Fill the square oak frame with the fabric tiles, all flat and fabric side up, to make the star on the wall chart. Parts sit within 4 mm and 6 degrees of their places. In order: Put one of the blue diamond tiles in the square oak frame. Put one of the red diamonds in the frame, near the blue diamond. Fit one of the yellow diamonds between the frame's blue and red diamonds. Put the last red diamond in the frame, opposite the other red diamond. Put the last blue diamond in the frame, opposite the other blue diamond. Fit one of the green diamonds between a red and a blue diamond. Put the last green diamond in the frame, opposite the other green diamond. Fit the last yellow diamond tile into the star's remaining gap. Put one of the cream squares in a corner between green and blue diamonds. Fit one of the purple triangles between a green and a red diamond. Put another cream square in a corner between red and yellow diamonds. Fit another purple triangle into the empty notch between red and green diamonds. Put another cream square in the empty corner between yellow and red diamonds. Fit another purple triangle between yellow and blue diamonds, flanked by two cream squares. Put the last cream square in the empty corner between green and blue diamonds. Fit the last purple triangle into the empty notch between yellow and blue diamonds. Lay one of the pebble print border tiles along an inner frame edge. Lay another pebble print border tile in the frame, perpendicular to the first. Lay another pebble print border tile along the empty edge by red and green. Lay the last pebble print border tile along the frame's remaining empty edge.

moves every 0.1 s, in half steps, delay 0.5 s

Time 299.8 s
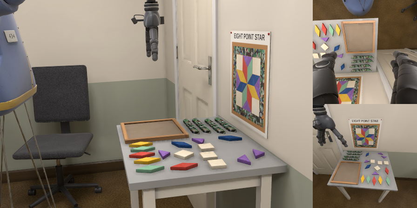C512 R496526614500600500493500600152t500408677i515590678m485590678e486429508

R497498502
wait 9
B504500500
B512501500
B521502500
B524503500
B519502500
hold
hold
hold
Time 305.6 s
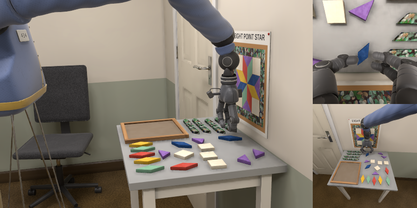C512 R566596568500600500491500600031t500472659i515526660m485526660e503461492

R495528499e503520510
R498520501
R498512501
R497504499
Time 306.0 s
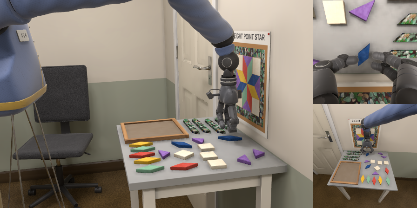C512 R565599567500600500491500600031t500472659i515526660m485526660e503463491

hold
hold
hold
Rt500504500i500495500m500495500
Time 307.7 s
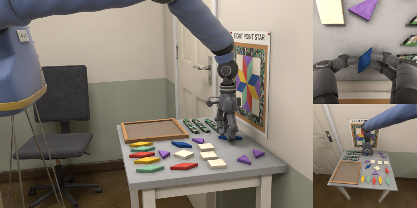C512 R564603566500600500491500600027t500474659i515523660m485523660e503465491

R393488547498532501500e499504491
R382494548498534501500e502512499
R381498550499534503500e503516501
R379500551501534502500e504522507
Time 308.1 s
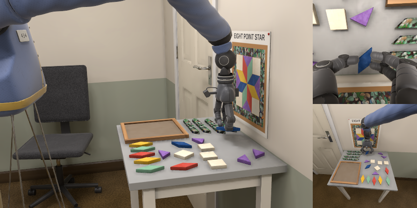C512 R559593568500600500497500600027t500474659i515523660m485523660e502459487

R380500548501534502500e504520511
R380500545501534502500e505520520
R383502546499534503500e507526528
R389508544499532503500e508528537
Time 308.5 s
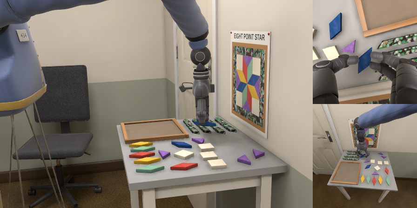C512 R535592579501600500522500598027t500474659i515523660m485523660e502460486

R409510539501526502500
R443512525500516500500
R469512511
R486508504499502503500
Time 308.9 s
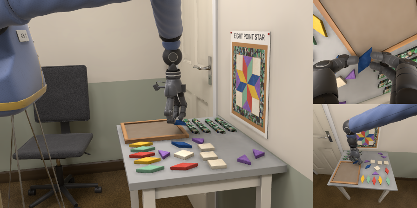C512 R509592588501600500546500589027t500474659i515523660m485523660e503463490

R494504501
hold
R499498503
hold
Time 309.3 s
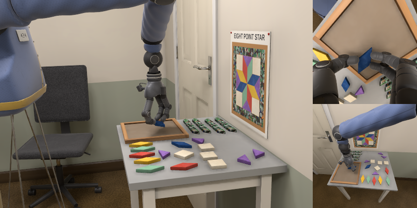C512 R495595594501600500558500582027t500474659i515523660m485523660e504467496

hold
R501508502
R501518502500502500500
R499522503
R498522504
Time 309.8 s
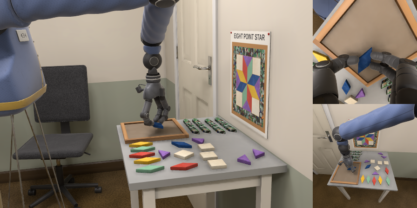C512 R495596594500600500558500581027t500474659i515523660m485523660e504468496

R498516504
R499506503501500497500
R498502501
hold
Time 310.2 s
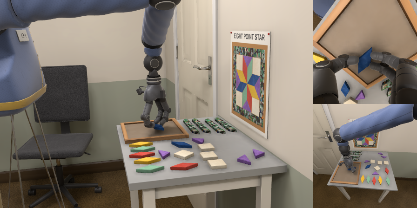C512 R495599594500600500559501581027t500474659i515523660m485523660e504471496

hold
R498498501
hold
hold
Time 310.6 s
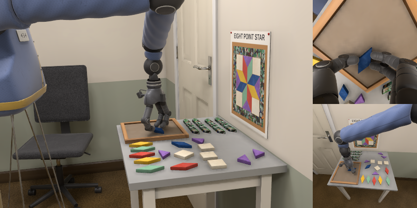C512 R495602594500600500559500581027t500474659i515523660m485523660e504473497

Rt500504498i500497499m500497498
Rt500501500i500499500m500499500
Rt500499500i500501500m500501500
Rt500498500i500502500m500502500
Rt500497500i500503500m500503500
Rt500499500
R498496501
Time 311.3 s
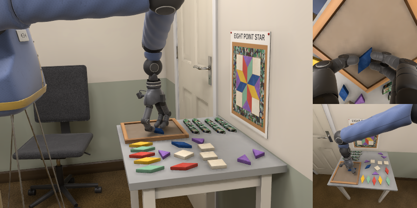C512 R495602594500600500559500581027t500474659i515523660m485523660e504473496

R498488501
R499478498e498482497
R502464487500498500500
R507456473500496500500
R514462436498490501500
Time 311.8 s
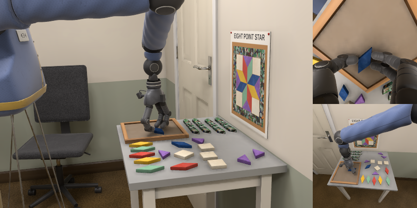C512 R495602594500600500559500581032t500472659i515526660m485526660e504473496

R521472402498484501500e481474397
R530486382500482500500e474482381
R532496377500482500500e468486382
R532500377498482501500e462490381
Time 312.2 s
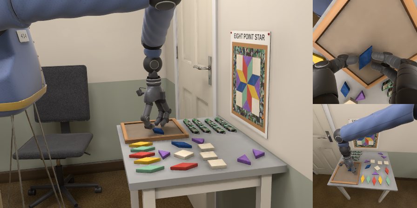C512 R496597592501600500558499582032t500472659i515526660m485526661e503467492

R528500374498482501500e456492382
R532500370498482501500e451496385
R535500366498480501500e445494386
R534500364500480500500e439496392
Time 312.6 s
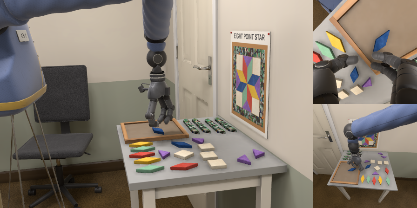C512 R501592570501600500548499588032t500472659i515526660m485526661e498462468

R532500365499482498500e435500394
R530502371499482498500e438502411
R527508384497484499500e447506427
R518510420497490499500e464510451
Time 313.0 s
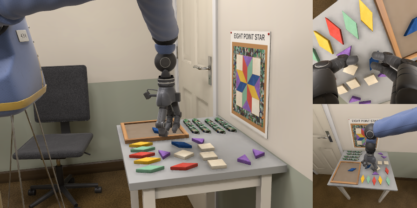C512 R509593542500600500535500594032t500472659i515526660m485526661e487461443

R511510459497494499500e483510475
R504510486e496510493
Re501504502
R497498502
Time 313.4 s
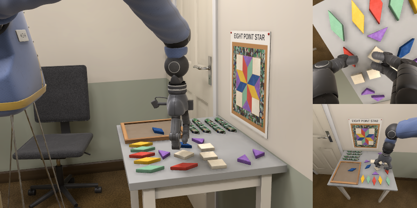C512 R516594512500600501521499598032t500472659i515526660m485526661e473460422

hold
R498498501
hold
hold
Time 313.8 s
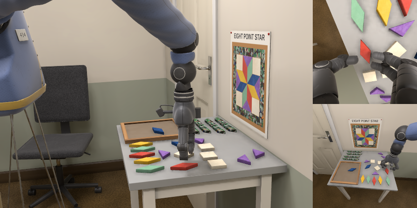C512 R518597503500600500517500599032t500472659i515526660m485526661e471462420

hold
R498512504
R498526504
R498530504
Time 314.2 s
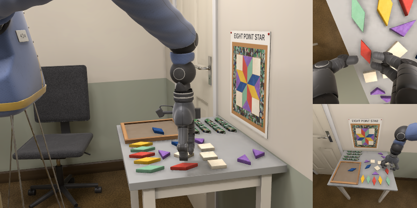C512 R518597503500600500517500599032t500472659i515526660m485526661e471461420

R498528504
R498520504
R497512502e501506497
hold
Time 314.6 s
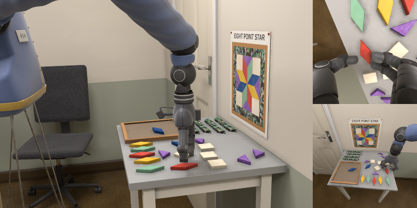C512 R518600503500600499517501599032t500472659i515526660m485526661e472463420

R498498501
hold
hold
hold
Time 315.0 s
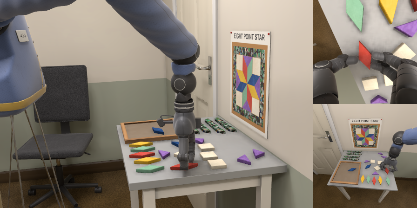C512 R518605504500600500517500599032t500472659i515526660m485526661e473466421

Rt500506500i500495500m500494500
hold
Ri500495500
Rt500501499i500499499m500499499
Rt500503497i500498498m500498498
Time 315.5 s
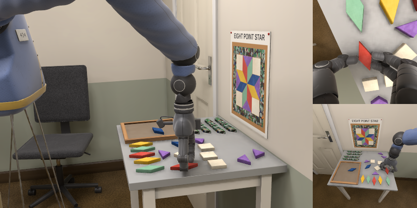C512 R518605504500600500517500599032t500472659i515526660m485526660e473466421

hold
Rt500504498i500497499m500497499
R498492501i500496499
R499484503t500505498m500496499
R501466502
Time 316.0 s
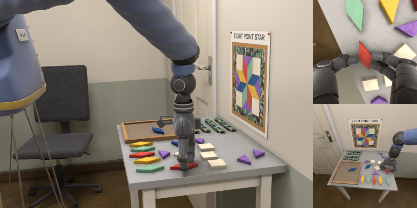C512 R518605504500600500517500599027t500474659i515524661m485524661e473466421

R500454507500498500500t500506498i500495498
R490448522
R481454546500496500500e511478519
R468468584500492500500e533480548
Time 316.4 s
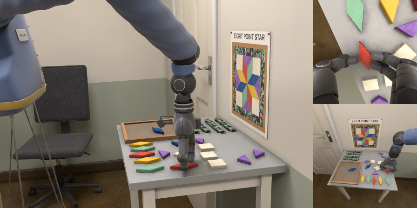C512 R518604504500600500517500599027t500474659i515524661m485524660e473465421

R454484615500488500500e551490574
R449494630498486501500e561500587
R447500631501486502500e560506597
R443500636501486502500e559510604
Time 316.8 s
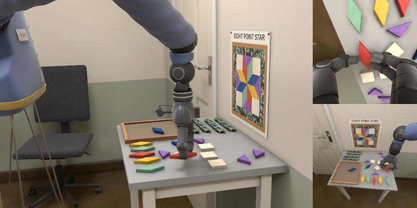C512 R517594509501600500515500599027t500475659i515524661m485524660e473460422

R441498637500486500500e557510613
R447496638500486500500e552504620
R450496639503486501500e544508622
R448500635503486501500e537510622
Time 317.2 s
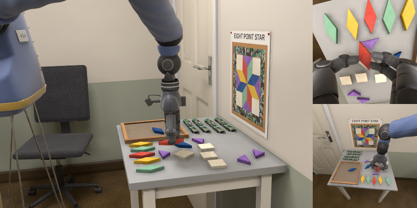C512 R507593535500600500505500600027t500475659i515524661m485524660e486458441

R443502631503486501500
R442504627500488500500
R450506613500490500500e518518610
R466508576502492499500e509514571
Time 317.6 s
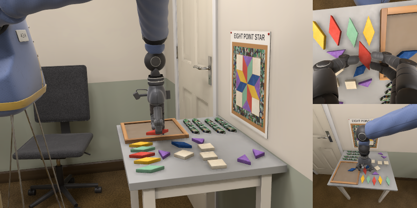C512 R495593565500600500495501600027t500475659i515524661m485524660e497459469

R480510537e503514537
R494508513503498501500
R501506502
R502500499500500500500
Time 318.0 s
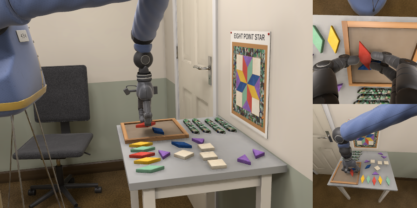C512 R484594593500600500486500599027t500475659i515524661m485524660e503462498

hold
hold
hold
hold
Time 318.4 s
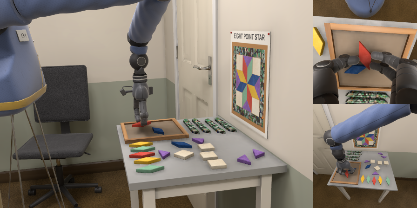C512 R482596597500600501483499599027t500475659i515524661m485524660e504464502

hold
R500500500
hold
hold
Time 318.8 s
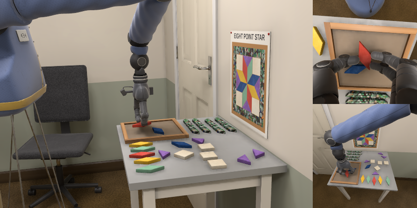C512 R482596597500600500483500599027t500475659i515524661m485524660e504464503

R498506501500498500500
R499516503500496500500
R499524503
R498524501
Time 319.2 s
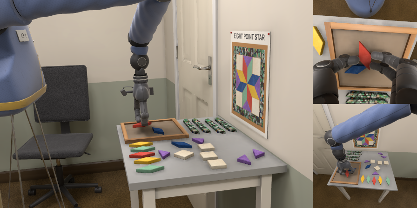C512 R482596597500600500483500599027t500475659i515524661m485524660e504464503

R500516500
R500506500
R499502498
hold
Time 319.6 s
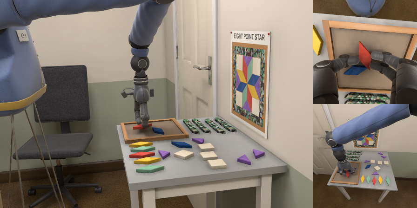C512 R482600597500600500482500598027t500475659i515524661m485524660e504467503

hold
R498500501
hold
hold
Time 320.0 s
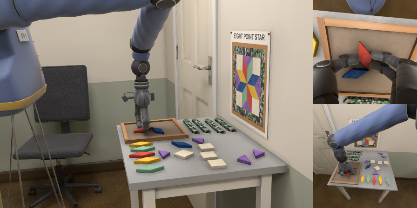C512 R483602597500600500482500598027t500475659i515524661m485524660e504469503

Rt500503499i500497499m500498500
Rt500500501i500499500m500499500
Rt500498500i500502500m500502500
Rt500497500i500503500m500503500
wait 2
R498492501
R497482502
R497472495t500500499i500500499
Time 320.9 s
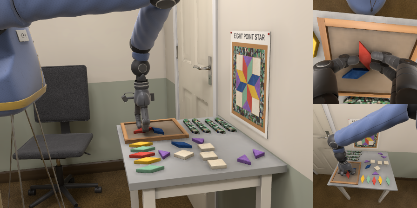C512 R483603597500600500482500598029t500473659i515525661m485525660e504469503

R499462482500504500500i500499499
R504460451500508500500e492468442
R506468413500512500500e485470404
R509478386500518500500e478482380
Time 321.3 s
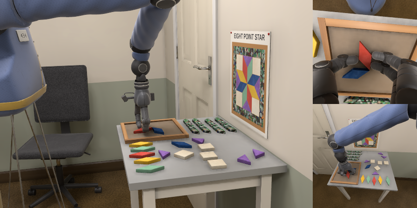C512 R483601597500600500482500598032t500472659i515527661m485527661e504468502

R509492374498520501500e473496367
R512500370498520501500e465502363
R512500367498520501500e455500361
R511498366498520501500e445500360
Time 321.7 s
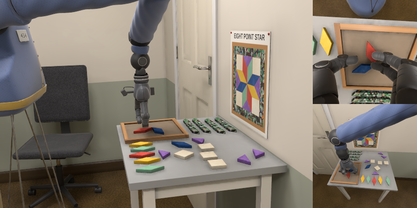C512 R484594585501600501487499599032t500472658i515526660m485527661e502461489

R509500365498520501500e436504359
R505502367497520499500e431506367
R506504373497520499500e427506376
R507506401498516501500e439508408
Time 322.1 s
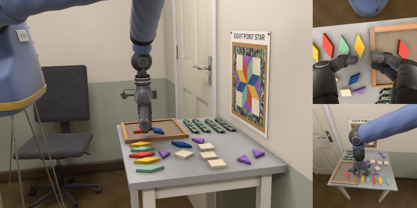C512 R486593557500600501503499600032t500472658i515526660m485527661e495460460

R504512440498510501500
R503512473
R500508493
R499504503
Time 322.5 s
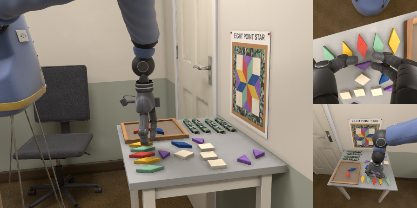C512 R488594527500600501518499598032t500472658i515526660m485527661e479461431

R498500504499500498500
hold
hold
hold
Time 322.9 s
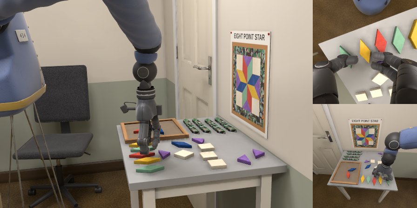C512 R489597518499600500522500598032t500472658i515526660m485527661e474463423

hold
hold
R498496504
hold
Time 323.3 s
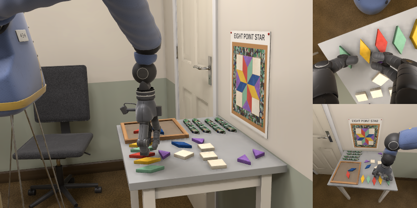C512 R489597518500600500522500598032t500472658i515526660m485527661e474463423

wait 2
R499510503
R498524501
R500528500
R500526500
R498520501
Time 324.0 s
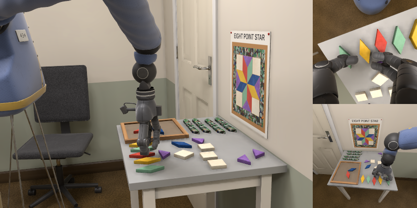C512 R489597519500600500522500598032t500472658i515526660m485527661e475463424

R496512500
R496504500e498500497
R497500502
hold
